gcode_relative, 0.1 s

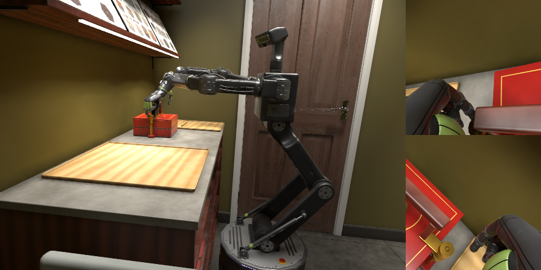R 667 -217 1032, 0 0 -100, 98 19 0, 22, tips 15 21 124, 16 73 125, 6 43 74, -10 40 66, -21 39 59. L 674 60 989, 0 0 -100, -85 -53 0, 10, tips 15 -30 124, 16 -66 125, 7 -44 70, -10 -40 62, -21 -39 57. Base. Camera 289 1425 1196, 7 -97 -22, -100 -8 4

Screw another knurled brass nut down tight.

T1 G91 G1 X0.0 Y0.0 Z0.0 A0.0 B0.0 C0.0 S22.5
T2 G91 G1 X0.7 Y0.1 Z-0.7 A0.1 B0.0 C-1.8 S0.0
T2 M100 (middle) 0.0 0.0 -1.6
T2 M100 (ring) 0.0 0.1 -1.4
T2 M100 (little) -0.5 1.0 -0.8
